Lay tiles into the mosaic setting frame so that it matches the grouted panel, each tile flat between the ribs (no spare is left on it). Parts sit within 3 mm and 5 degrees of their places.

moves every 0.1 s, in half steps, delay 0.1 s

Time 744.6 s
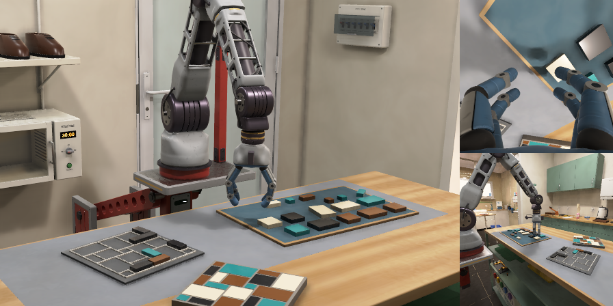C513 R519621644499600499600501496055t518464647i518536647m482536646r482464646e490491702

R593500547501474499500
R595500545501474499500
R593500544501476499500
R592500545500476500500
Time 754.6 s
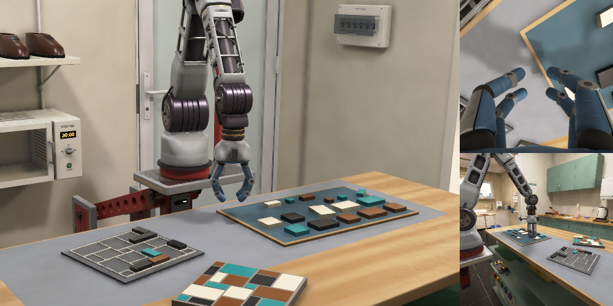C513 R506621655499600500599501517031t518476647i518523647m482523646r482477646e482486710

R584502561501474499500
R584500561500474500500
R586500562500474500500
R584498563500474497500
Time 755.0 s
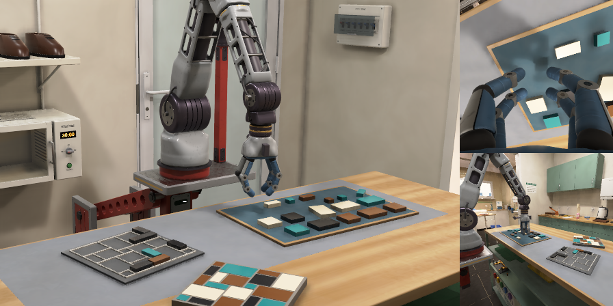C513 R522622666499600500594501533031t518476647i518523647m482523646r482477646e488485715

R584500561501474499500
R582504558501474499500
R575514553501476499500
R548534537501486499500
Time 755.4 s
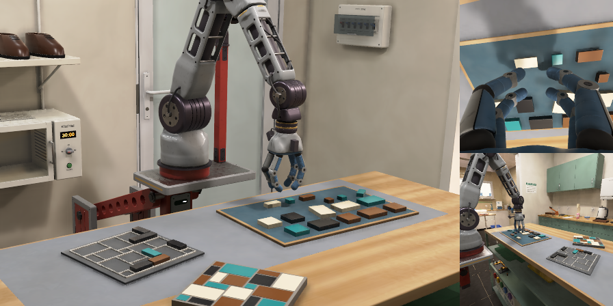C513 R542622681499600499585501553031t518476647i518523647m482523646r482477646e498487720

R524550516501494499500
R505550506
R500540503
R500524500
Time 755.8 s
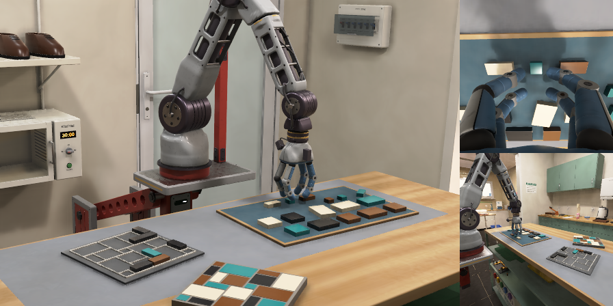C513 R547632685499600500582501557031t518476647i518523647m482523646r482477646e505491716

R500512500
hold
hold
hold
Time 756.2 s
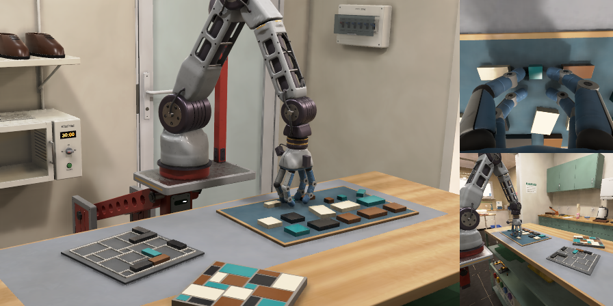C513 R547634685500600500582500557031t518476647i518523647m482523646r482477646e506492715

Rt500503500i500497500m500497500r500503500
Rt500505500i500495500m500496500r500505500
Rt500505500m500496500
Rt500505500i500495500m500496500r500505500
Rt500502500i500499500m500498500r500501500
Rt500504499i500494499m500495499r500505499
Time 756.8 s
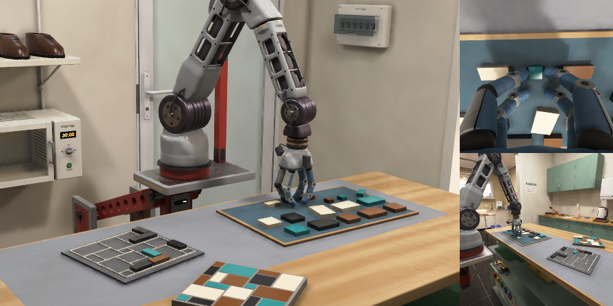C513 R547634685500600500582500557021t518482647i518519647m482519646r482482646e506491715

Rt500507497i500489496m500490496r500510496
Rt500509496i500486495m500487495r500513495
hold
Rt500509497r500506498
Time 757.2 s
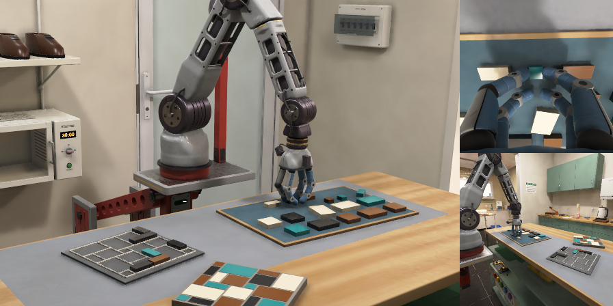C513 R547634685500600500582500557016t518484646i518516646m482508643r482492643e506491715

Ri500487495
Rm500498500
hold
hold
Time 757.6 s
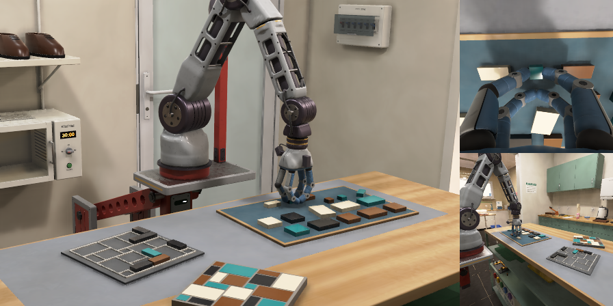C513 R547634685500600500582500557016t518484646i518516646m482507642r482494643e506491715

R500496500
R499490499
R499484499
R500480500
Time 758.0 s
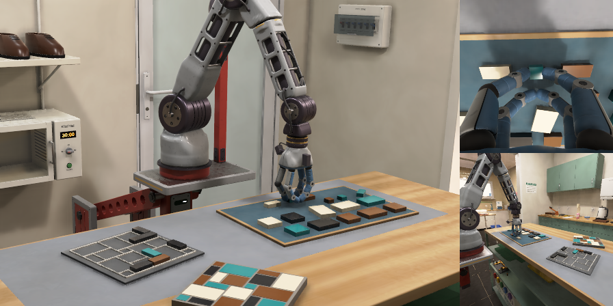C513 R547632685500600500582500557016t518484646i518516646m482507643r482494643e505491716

R501476501
R500476500
R501480499
R501488499
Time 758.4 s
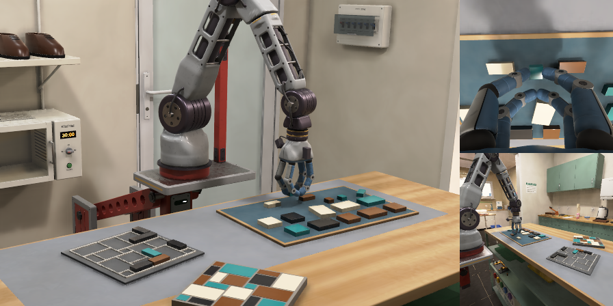C513 R547627685500600500582500557016t518484646i518516646m482507643r482494643e502489718

hold
R500498500
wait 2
R496496493
R491488487
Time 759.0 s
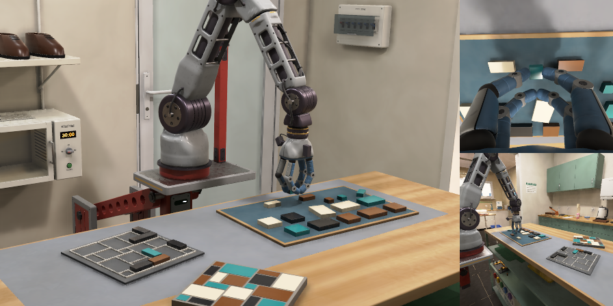C513 R547627685500600500582500557016t518484646i518516646m482507643r482494643e501488719

R484482477
R477478467500498500500
R466482452
R455486441500496500500
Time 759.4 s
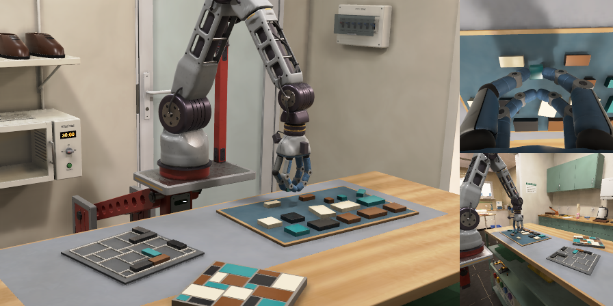C513 R543623679500600500582500558016t518484646i518516646m482507643r482494643e497487718

R446492428500494500500
R442496418499494501500
R441500410499494501500
R439500412499494501500
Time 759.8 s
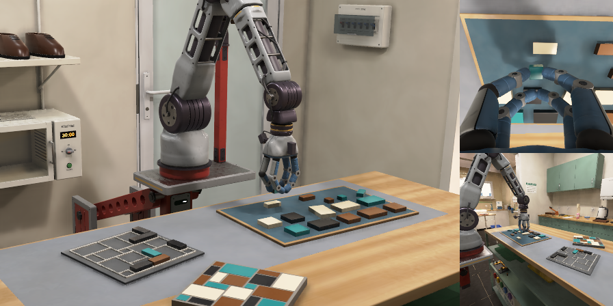C513 R531621663500600500579500561016t518484646i518516646m482507643r482494643e492488710

R440500413500494500500
R440498416500494500500
R439500415499494501500
R439500415499494501500
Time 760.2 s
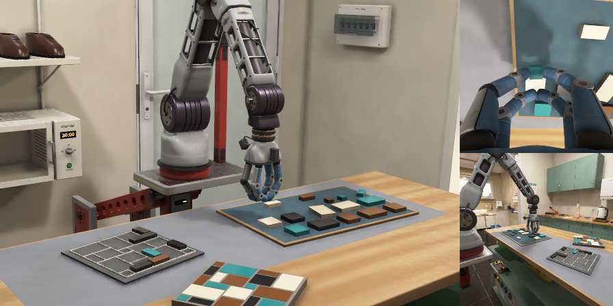C513 R520621646501600501577499564016t518484646i518516646m482507643r482494643e488490703

R438502413499492501500
R438498413499492501500
R439498412499494501500
R440498413499494501500
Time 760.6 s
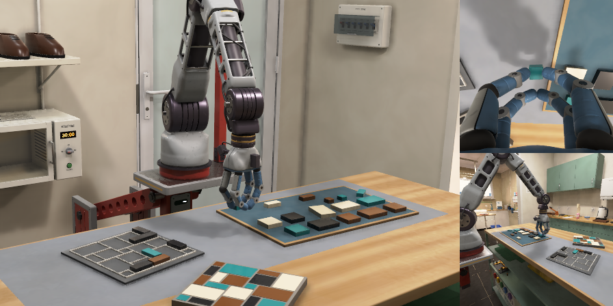C513 R507621628500600500573500568016t518484646i518516646m482507643r482494643e483494693

R440500413499494501500
R442498412500494500500
R439500412500494500500
R439500415499494501500
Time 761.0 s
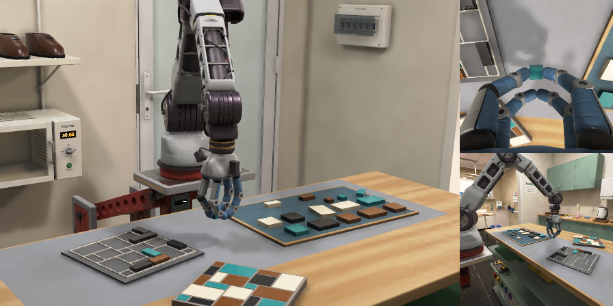C513 R494621609500600501570500571016t518484646i518516646m482507643r482494643e478501682

R446504425499494501500
R455510438
R472526461499498499500
R486538483
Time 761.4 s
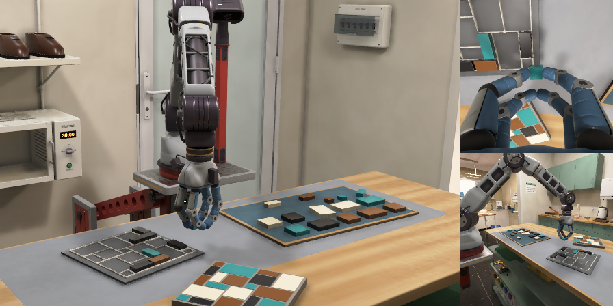C513 R482622591500600501567500574016t518484646i518516646m482507643r482494643e473510670

R496534496499498501500
R499524499
R500518500
R501518501
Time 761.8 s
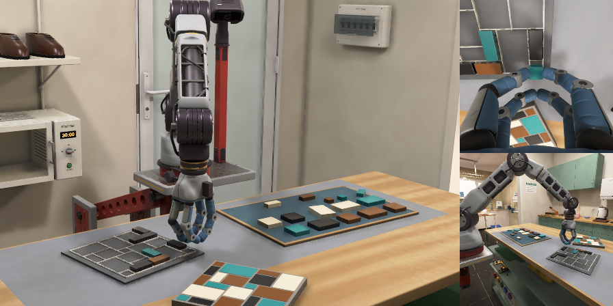C513 R481628590500600500566500575016t518484646i518516646m482507643r482494643e473513668

R501514501
R500514500
R500512500
R500508500
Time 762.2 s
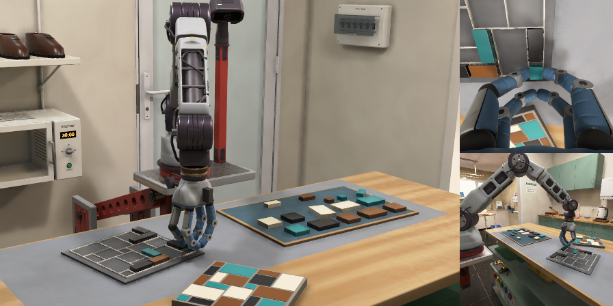C513 R481631590500600500566500575016t518484646i518516646m482507643r482494643e473514667

hold
hold
hold
R501500499
R501502499
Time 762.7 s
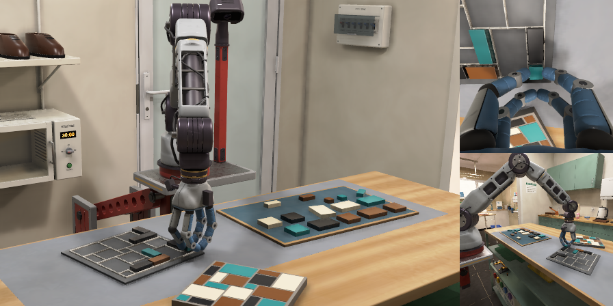C513 R481633590500600500566500575016t518484646i518516646m482507643r482494643e473514666

R501504499
R501504499
R500506500
R500506500
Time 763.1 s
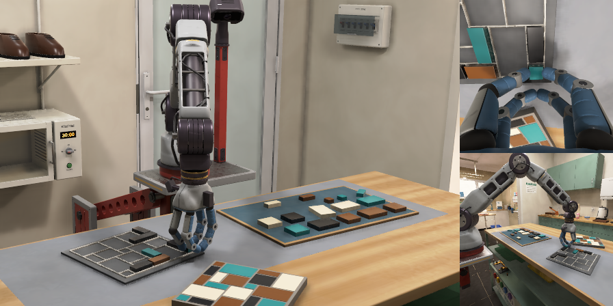C513 R481633590500600500566500575016t518484646i518516646m482507643r482494643e473515666

hold
hold
hold
Rt500504499i500494498m500499500r500501500
Rt499500500i500499500m500499500r500501500
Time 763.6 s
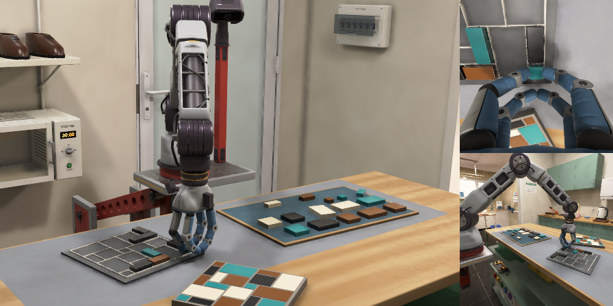C513 R481634590500600500566500575016t518484646i518516646m482507643r482494643e473515666

Rt500499500i500501500m500501500r500499500
hold
Rt500499500i500501500m500502500r500499500
Ri500501500m500502500r500498500
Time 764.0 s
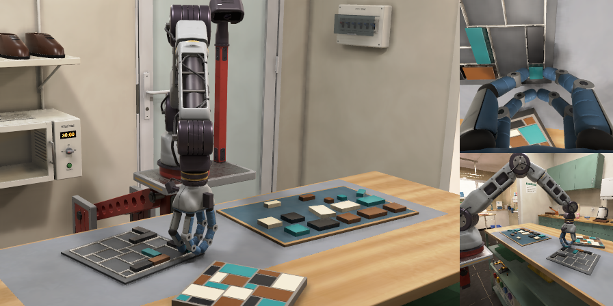C513 R481634590500600500566500575020t518482646i518518646m482508643r482492643e473515666

Rt500495500i500505500m500506501r500494501
Rt500494500i500506500m500511502r500489502
Rt500495500i500504500m500511503r500488503
Rt500498500i500502500m500509502r500490502
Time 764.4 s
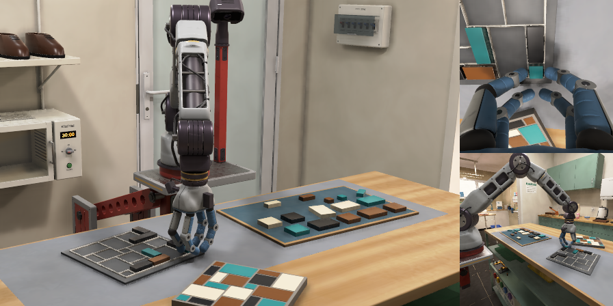C513 R481634590500600500566500575027t518478647i518521646m482513644r482488644e473515666

Rm500506502
Rr500496501
hold
hold
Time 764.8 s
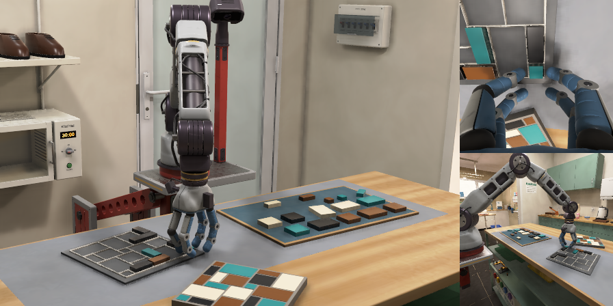C513 R481634590500600500566500575031t518476647i518523647m482523647r482477646e473515666

R500492500t500497500i500504500m500504500r500496500
R500482500t500493500i500507500m500508500r500493500
R500468500t500490500i500510500m500511500r500490500
R503458503500502500500t500489500i500512500m500512500r500488500
R515452513t500489500i500512500m500512500r500488500
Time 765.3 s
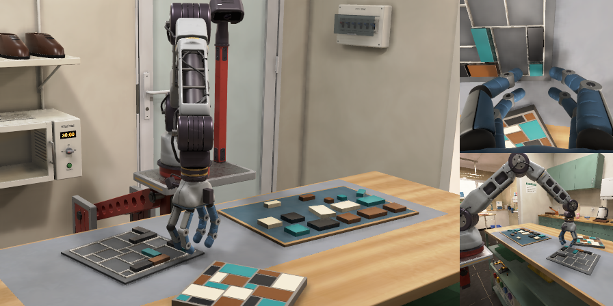C513 R481630590500600500566500575043t518470647i518529647m482529647r482471646e473514667

R532456528500502500500t500489500i500512500m500512500r500487500
R554470546500504500500t500489500i500512500m500512500r500488500
R568488557t500491500i500509500m500509500r500491500
R576500566501504499500i500506500
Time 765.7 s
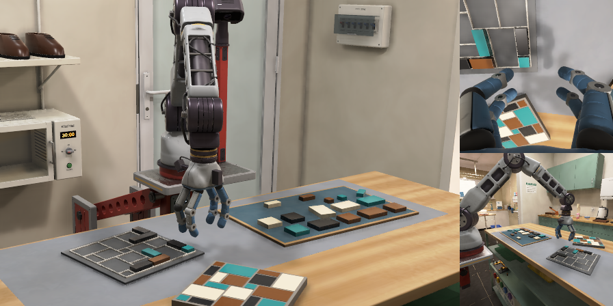C513 R490621597500600499568501573073t518455647i518544647m482544647r482456647e478505676

R576500566501506499500r500497500
R576500566500506500500
R576500563500504500500
R577498565501504499500
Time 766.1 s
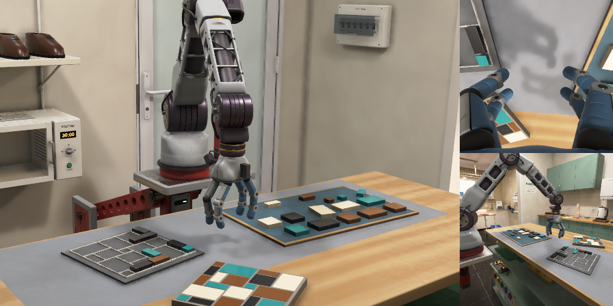C513 R504621610500600499571501571081t518451647i518548647m482548647r482452647e483501682

R577498565501506499500
R574500567
R574502567500504500500
R576502566500506500500
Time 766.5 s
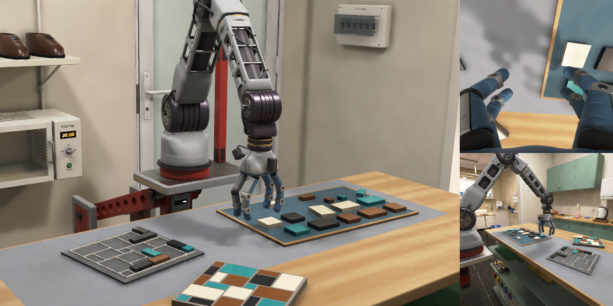C513 R520621624500600500573500568081t518451647i518548647m482548647r482452647e490498690

R574502565501506499500
R573500566501504499500
R574498567501504499500
R577500568501506499500
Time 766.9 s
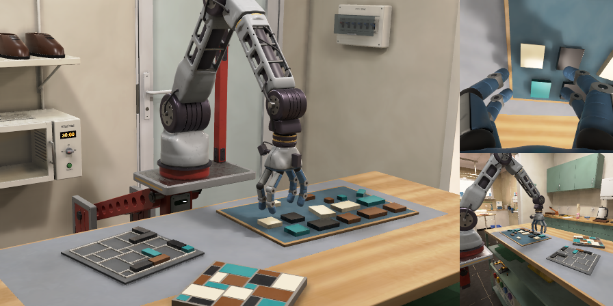C513 R538621640500600499576501565081t518451647i518548647m482548647r482452647e499495699

R576502566500506500500
R576502566500504500500
R577500565501504499500
R577500565501506499500
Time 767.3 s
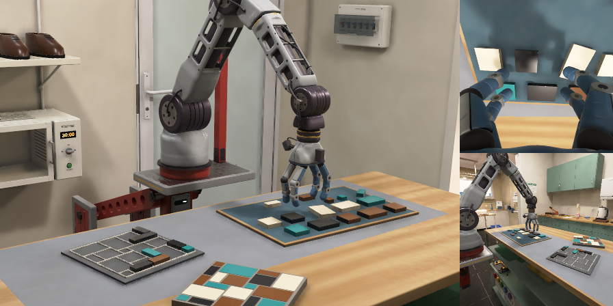C513 R554622654499600499578501562081t518451647i518548647m482548647r482452647e506496705

R576500566
R576500566500504500500
R574500565501506499500
R572506562501506499500
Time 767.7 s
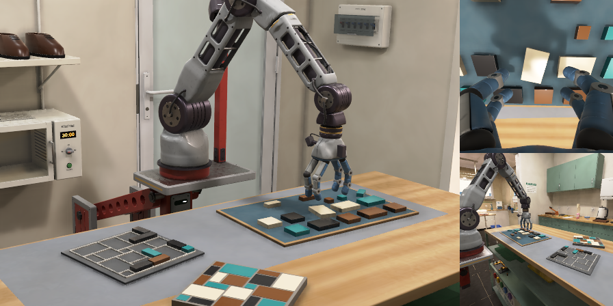C513 R571622668499600499581501559081t518451647i518548647m482548647r482452647e514497711

R562514554
R541534535500502500500
R519550518
R507552504
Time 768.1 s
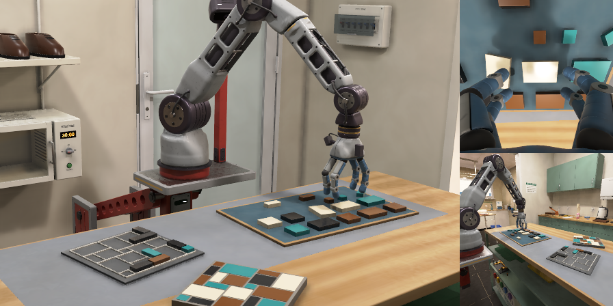C513 R581627678499600500582501557081t518451647i518548647m482548647r482452647e522501713

R501538501
R499524499
R500512500
R500504500
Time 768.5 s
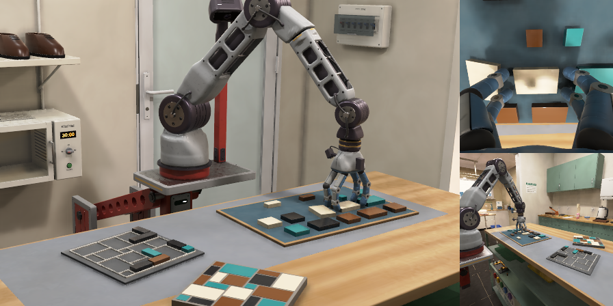C513 R582634678499600500582501557081t518451647i518548647m482548647r482452647e525504712

hold
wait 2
Rt500504500i500497500m500497500r500503500
Rt500506500i500495500m500496500r500505500
hold
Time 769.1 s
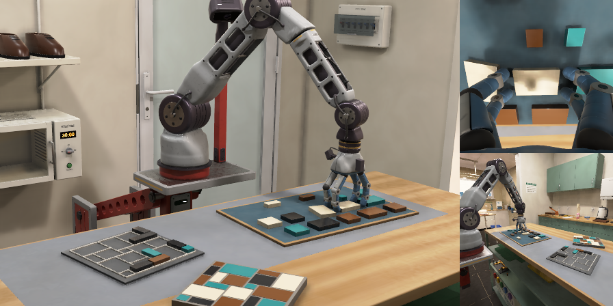C513 R582634678500600500582500557076t518454647i518546647m482546647r482454647e525504712

Ri500495500m500496500r500505500
Rt500504500i500495500m500495500r500505500
hold
Ri500496500r500504500
Rt500507499i500489499m500490499r500511499
Rt500511499i500482498m500483498r500518498
Rt500512498i500482497m500483497
hold
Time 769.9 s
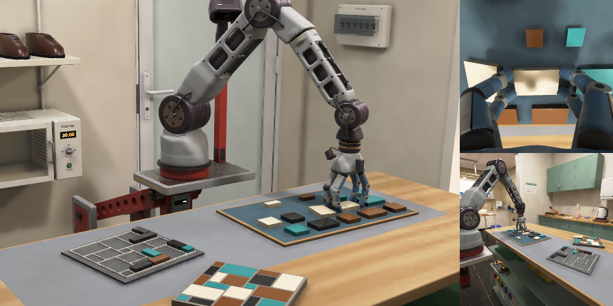C513 R582634678500600500582500557066t518459646i518541647m482541647r482459647e525504712

Rm500484498
Rt500511499
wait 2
R500496500
R500492500
R500488500
R500484500
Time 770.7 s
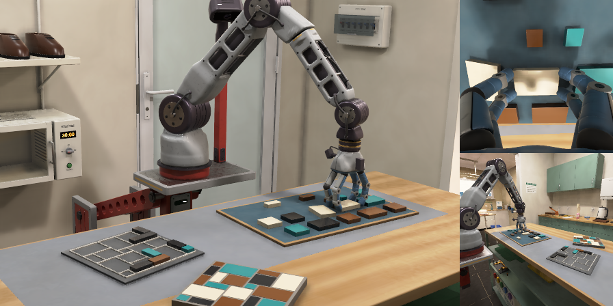C513 R582633678500600500582500557066t518459647i518541647m482541647r482459647e525504712

R500476500
R500472500
R500476500
R500484500
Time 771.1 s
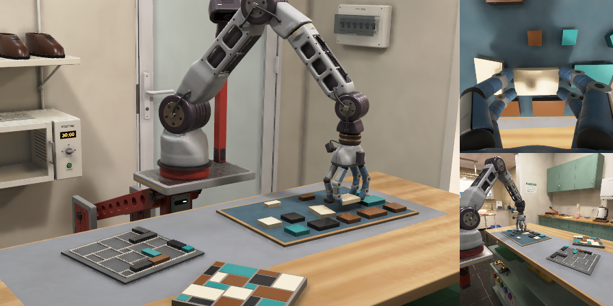C513 R582628678500600500582500557066t518459647i518541647m482541647r482459647e522501713

R500490500
hold
hold
hold
R495494494
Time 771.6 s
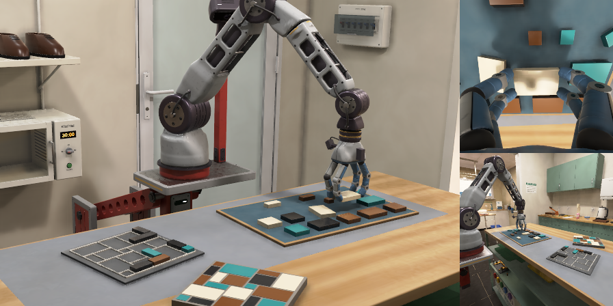C513 R582627678500600500582500557066t518459647i518541647m482541647r482459647e521501714

R488488490
R476482484
R468478478500502500500
R454482466500508500500
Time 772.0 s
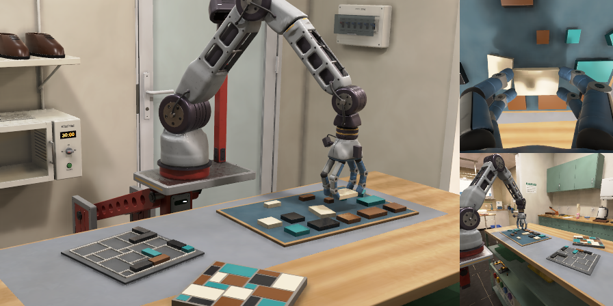C513 R577623675500600500583500556066t518459647i518541647m482541647r482459647e517498713

R443486457500516500500
R429492448500522500500
R421496442500526500500
R417498438500528500500
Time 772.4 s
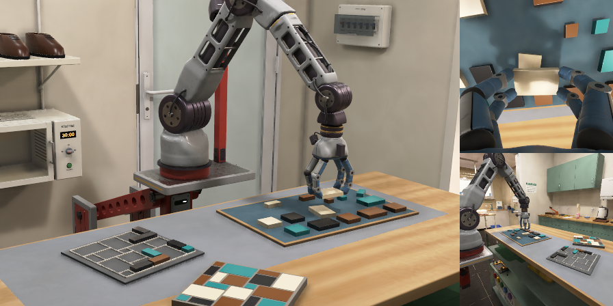C513 R563621664500600500590500543066t518459647i518541646m482541647r482459647e509495709

R417500438500530500500
R417498438499530501500
R419498437500528503500
R419498437501528501500
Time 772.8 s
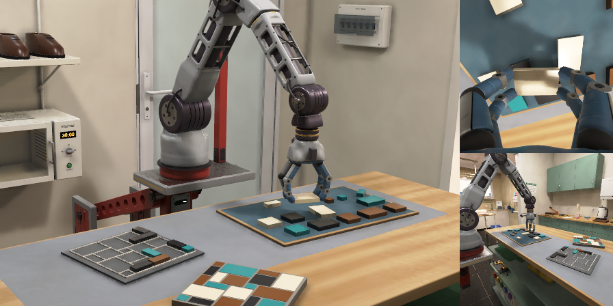C513 R545621651500600500597500523066t518459647i518541646m482541647r482459647e501494704

R419500437500528500500
R419500437499528501500
R417500435499528501500
R417498435499530501500
